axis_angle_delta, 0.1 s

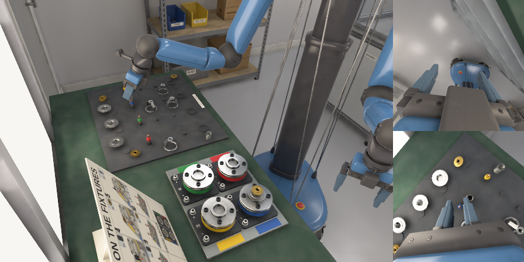R 455 -581 75, 12 -41 -91, -96 -28 0, 26. L 477 240 46, 0 0 -100, 0 -100 0, 94. Base. Camera 1133 81 704, -66 -36 -66, -49 87 2

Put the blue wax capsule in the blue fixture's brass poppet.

right position: 0.0 0.0 -0.3
left position: 0.0 0.0 0.0
